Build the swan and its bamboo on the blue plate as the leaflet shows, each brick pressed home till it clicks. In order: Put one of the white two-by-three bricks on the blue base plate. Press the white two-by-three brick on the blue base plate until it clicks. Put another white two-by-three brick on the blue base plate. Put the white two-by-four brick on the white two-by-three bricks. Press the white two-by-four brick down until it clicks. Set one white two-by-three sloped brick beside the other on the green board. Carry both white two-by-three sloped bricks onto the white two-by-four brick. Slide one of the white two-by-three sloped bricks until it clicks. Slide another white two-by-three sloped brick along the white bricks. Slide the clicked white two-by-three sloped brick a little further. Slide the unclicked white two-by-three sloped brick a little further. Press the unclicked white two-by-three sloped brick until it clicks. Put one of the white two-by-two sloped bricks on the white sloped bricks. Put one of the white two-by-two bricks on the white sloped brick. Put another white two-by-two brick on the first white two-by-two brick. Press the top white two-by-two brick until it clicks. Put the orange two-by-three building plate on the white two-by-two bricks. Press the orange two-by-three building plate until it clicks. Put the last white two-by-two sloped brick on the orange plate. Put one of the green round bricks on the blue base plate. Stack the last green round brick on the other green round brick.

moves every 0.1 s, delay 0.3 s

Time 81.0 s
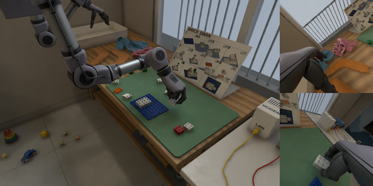C536 R539636421500600500585500448026t515525624i522566625m505566625r488543556l472540551e442590398 L434592565500600500418500443096t515512623i526395624m505394625r484394622l460398603e367592508

R487500497501482500500
R487501497500482500500
R487501498500481500500
R487501499500481500500
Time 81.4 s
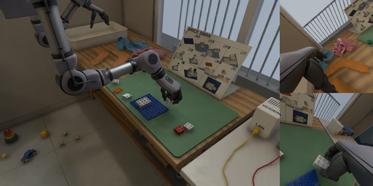C536 R533637420500600500596500474026t515525624i522566625m505566625r488543556l472540551e435589388 L434592565500600500418500443096t515512623i526395624m505394625r484394622l460398603e367592508

R487502498501482500500
R486503499501482500500
R485503499500481500500
R485503500500481500500
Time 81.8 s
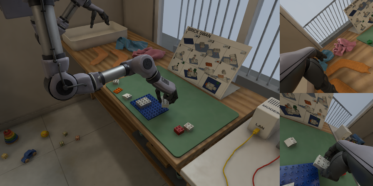C536 R528637419501600499600499498026t515525624i522566625m505566625r488543556l472540551e431587380 L434592565500600500418500443096t515512623i526395624m505394625r484394622l460398603e367592508

R484504500500482501500
R484505500500482501500
R484508501501483500500
R485510502501485500500
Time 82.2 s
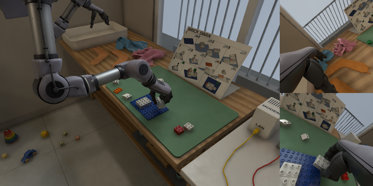C536 R521638419501600500596499529026t515525624i522566625m505566625r488543556l472540551e427583369 L434592565500600500418500443096t515512623i526395624m505394625r484394622l460398603e367592508

R486513503500488501500
R489515503500492500500
R494511502501496500500
hold
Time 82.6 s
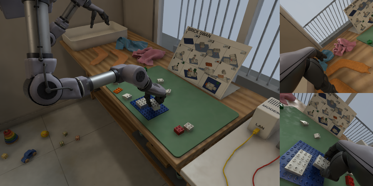C536 R514642419501600500586500551026t515525624i522566625m505566625r488543556l472540551e425580365 L434592565500600500418500443096t515512623i526395624m505394625r484394622l460398603e367592508

hold
hold
hold
R499501500
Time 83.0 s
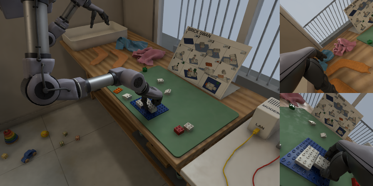C536 R512646420500600500583499556026t515525624i522566625m505566625r488543556l472540551e424581366 L434592565500600500418500443096t515512623i526395624m505394625r484394622l460398603e367592508

R499502500500499501500
R499503501501498501500t503523493
R500504501
R500504501
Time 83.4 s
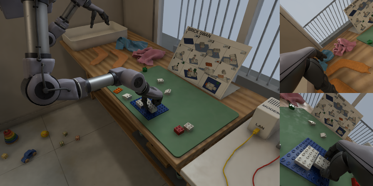C536 R512646420500600501583500556026t515525624i522566625m505566625r488543556l472540551e424581366 L434592565500600500418500443096t515512623i526395624m505394625r484394622l460398603e367592508

R500504501
R500504500
R500503500
R499503500
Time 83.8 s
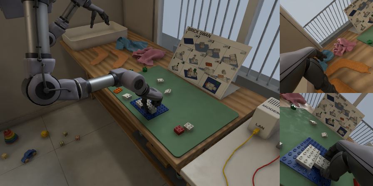C536 R512647421500600501582500557026t515525624i522566625m505566625r488543556l472540551e424581366 L434592565500600500418500443096t515512623i526395624m505394625r484394622l460398603e367592508

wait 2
R499502500t502512497i500494498m500495498
Rt500499500i500499500m500499500
R499500500i500501500m500501500
R499498499
R499494499t500500499i500501500m500501500
R500490500t500499500i500501500m500501500
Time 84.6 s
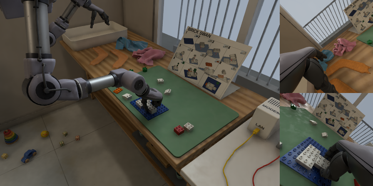C536 R512648421500600501582499557028t515523624i522566625m505566625r488543556l472540551e424581366 L434592565500600500418500443096t515512623i526395624m505394625r484394622l460398603e367592508

R501488500t500496500i501505500m500505500r500500501
R500489500t500494501i501508500m500507500r500498505l500498504
R500493500t500496500r500499505l501497505
Rt500499500i500503500m500504500r500499505l501498506
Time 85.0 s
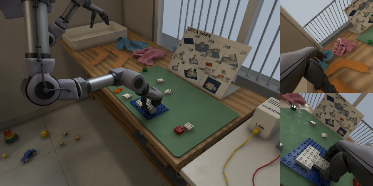C536 R512645421500600501582499557031t515522624i522568625m505568625r488543556l472540551e424580364 L434592565500600500418500443096t515512623i526395624m505394625r484394622l460398603e367592508

Rr500499505l500499505
Rr500499505
Rt500503500i500498500m500498500r500499504l500500502
Rt500505500i499495500m500495500
